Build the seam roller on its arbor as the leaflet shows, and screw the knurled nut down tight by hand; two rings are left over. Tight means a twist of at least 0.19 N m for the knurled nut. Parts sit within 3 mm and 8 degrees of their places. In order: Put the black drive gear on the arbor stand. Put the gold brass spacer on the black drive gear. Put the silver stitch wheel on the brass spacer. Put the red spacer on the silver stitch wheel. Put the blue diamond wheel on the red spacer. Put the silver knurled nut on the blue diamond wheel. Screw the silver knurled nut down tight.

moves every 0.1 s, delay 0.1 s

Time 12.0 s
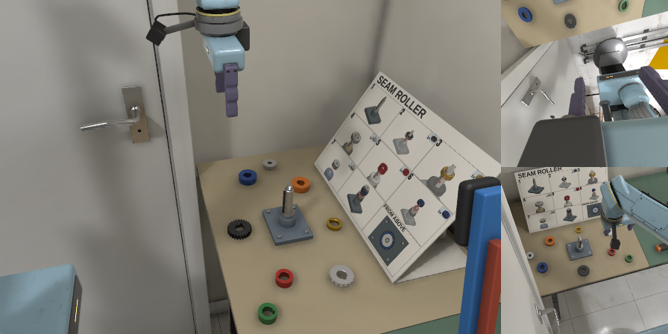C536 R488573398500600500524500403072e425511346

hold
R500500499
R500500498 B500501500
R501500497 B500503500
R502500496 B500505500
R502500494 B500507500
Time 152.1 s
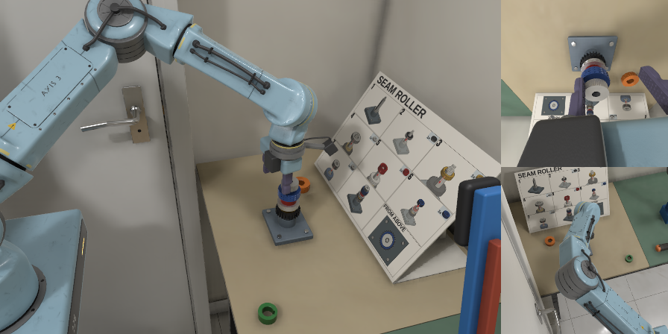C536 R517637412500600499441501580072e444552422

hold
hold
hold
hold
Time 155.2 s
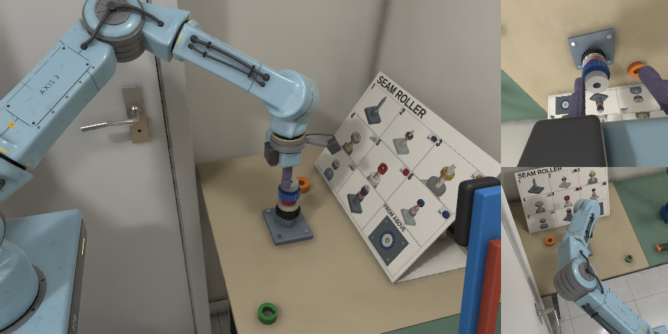C536 R517633413500600499469501595072e441554425

R500500500500458500500
R500500500500457500500
R500500500500457500500
R500499500500457500500
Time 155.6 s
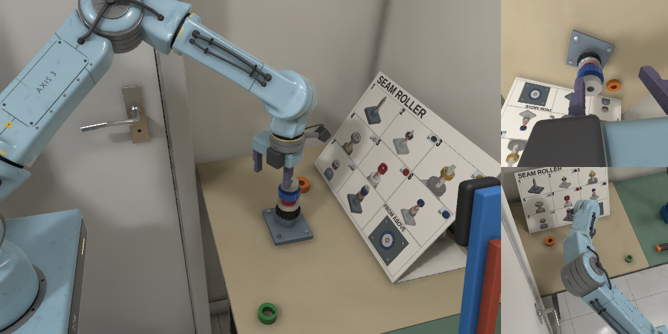C536 R517633412501600499419501559072e443547418

R500499500500457500500
R500500500500458500500
R500500500500457500500
R500500500500457501500
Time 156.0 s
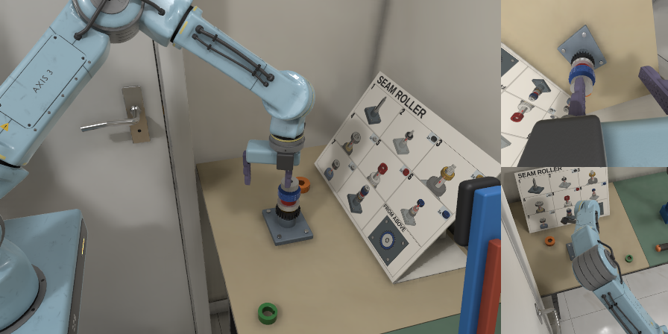C536 R517633413502600500400502496072e446541410

R500500500500458501500
R501500501500457500500
R500500500500460500500
R500500500500476500500
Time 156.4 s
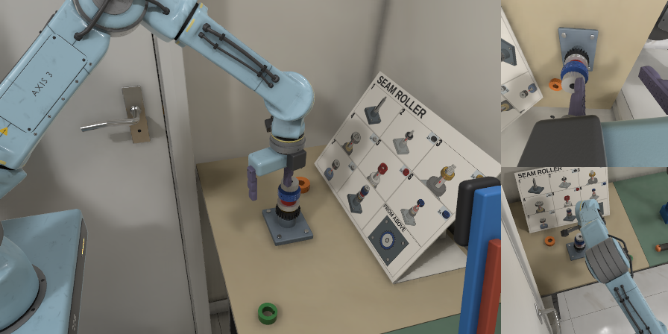C536 R517633413501600500418501443072e448538404

R500500500500492500500
hold
hold
R499500500500500500500
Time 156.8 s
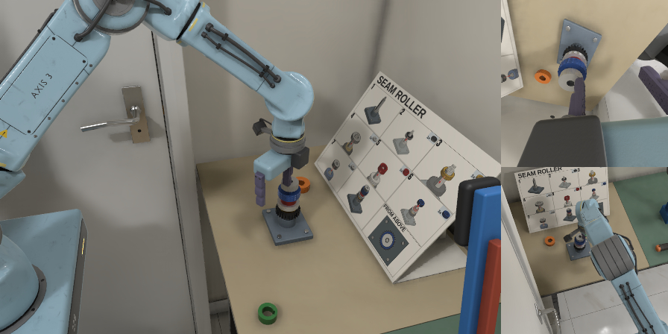C536 R517633413501600501432501426072e449537402

hold
hold
hold
R500501500e503499494
R500503500
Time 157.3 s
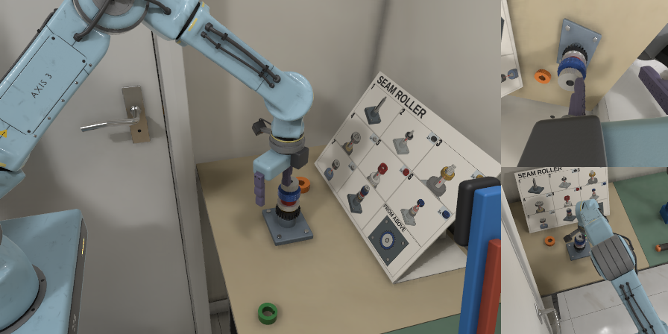C536 R517633413501600501432501426072e449537401

R501505500
R500506501
R500500500
hold
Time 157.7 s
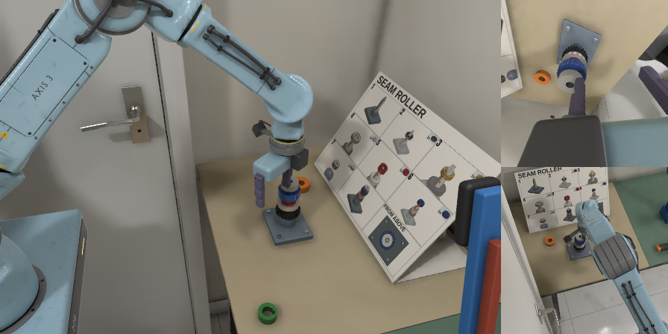C536 R517634413501600501432501426072e450537401

hold
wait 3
R500499500
R500498500
R500496500500497500500
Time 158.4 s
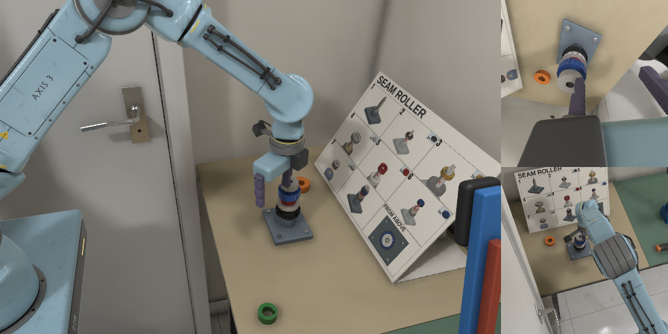C536 R517634413501600501432501426072e450537401

R499495501500493500500
R499496502500488500500
R498497504500483500500
R498499504500481500500
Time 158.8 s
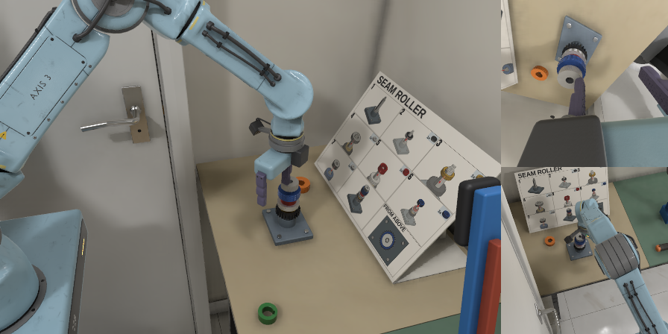C536 R517632413501600501443501418072e450536399

R499500504500481500500
R499501504499481500500
R499500506500481500500
R499500506500482500500
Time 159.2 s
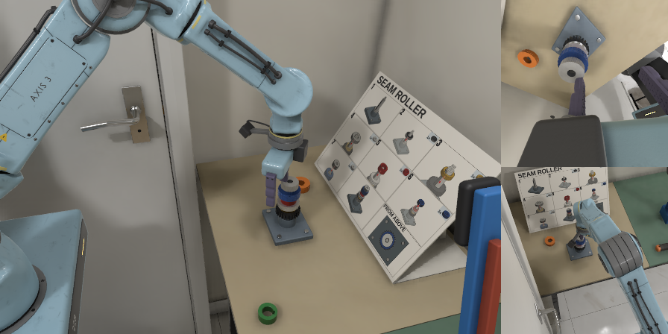C536 R516632415501600500470500405072e451535397

R500500505500482500500
R500500506500481500500
R501500506499481500500
R501500505499481500500
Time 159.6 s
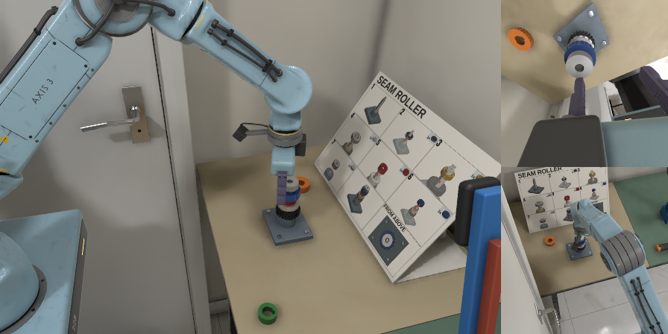C536 R516632418501600500498500400072e452536395

R501501505500482500500
R501501504500481500500
R500501505500481500500
R500500504500482500500
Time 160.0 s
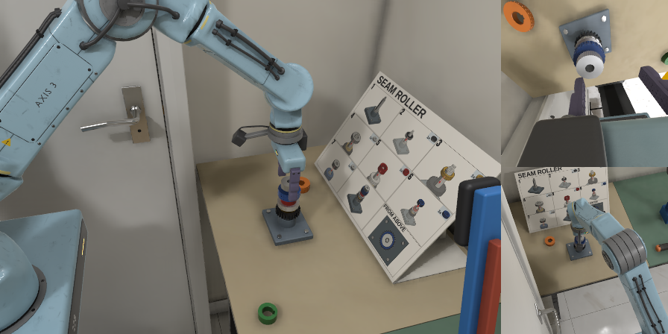C536 R516632420500600500527500404072e454536394

R500499503500482500500
R500499502500481500500
R500499501500481500494
R499500501500481500500
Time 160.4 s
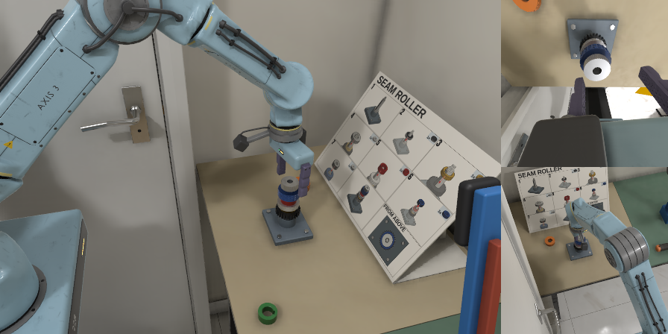C536 R516632421500600500553500415072e455536392

R499500501500481500489
R498500499500481500500
R497500498500482500494
R497500498500482500500
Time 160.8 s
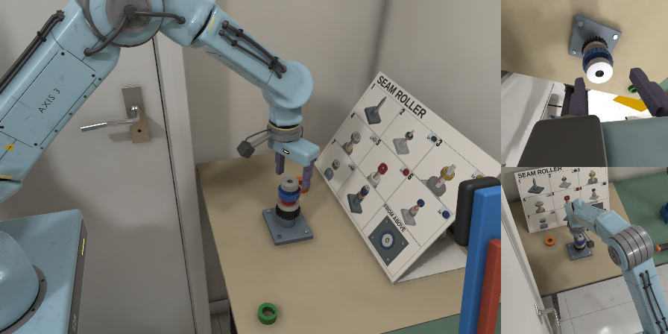C536 R516632421500600500575500434058e456535389

R498500497500481500495
R498500497500481500500
R499500496500482500500
R498500497500482500500
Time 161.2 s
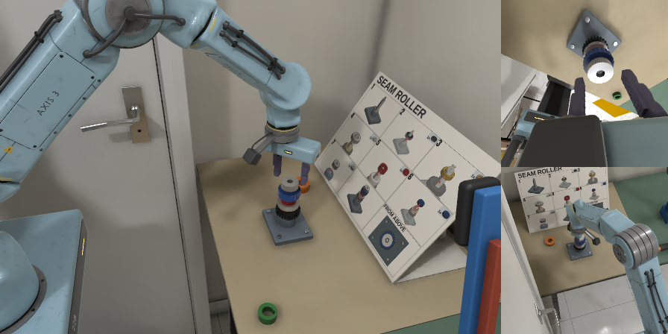C536 R515632420500600500591500458050e457535386

R498500496500482500500
R499501496500481500500
R500502496500481500500
R500503496500481500500
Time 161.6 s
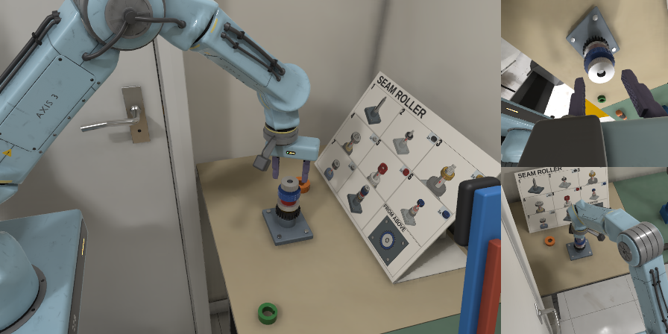C536 R514633418500600500599500485050e458534382

R500503496500481500500
R500503496500481500500
R501503496500482500500
R501503496500482500500
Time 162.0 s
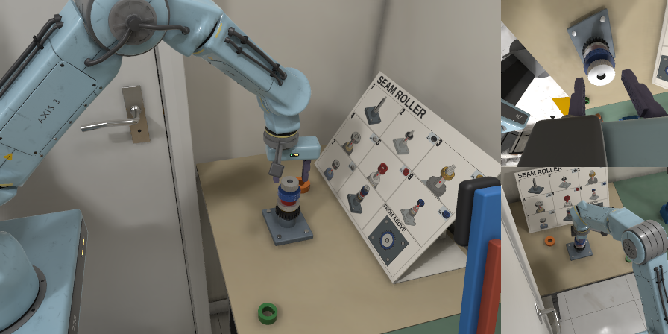C536 R514634417500600500599500515050e460535379

R501503497500481500500
R501503497500481501500
R502503497500482500500
R503503497501482500500
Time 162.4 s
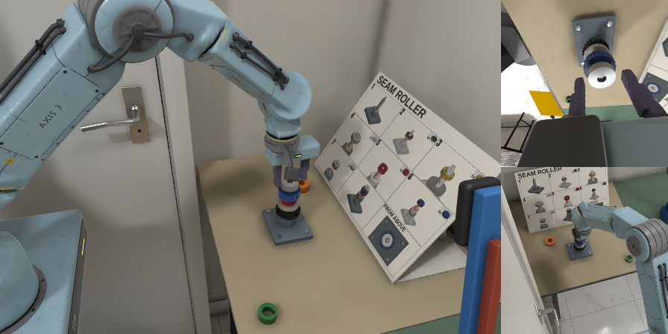C536 R515635415500600500591500542050e462536376

R502503497500481500500
R502503496500481500500
R502502497500482500500
R502502498500486500500
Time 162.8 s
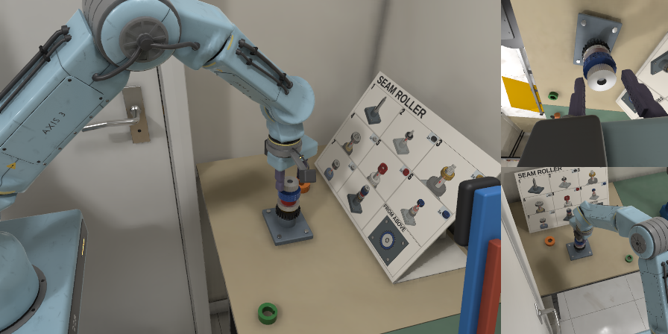C536 R516636414500600500575500566050e464537373

R502502499500490500500
R501501499500494500500
hold
hold
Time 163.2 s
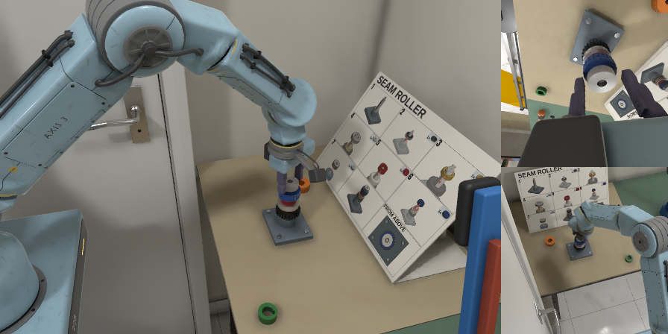C536 R517637413500600500565500576050e465538372

hold
R500500501500501500493
R501500502500501500490
R502500503
R502500502
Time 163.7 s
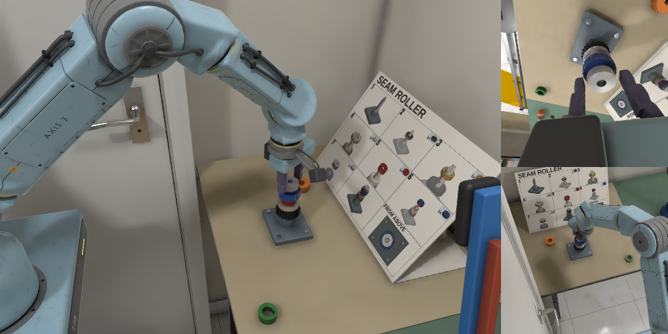C536 R517637414500600500566500575042e465538372

hold
hold
R500500501500499500460
hold
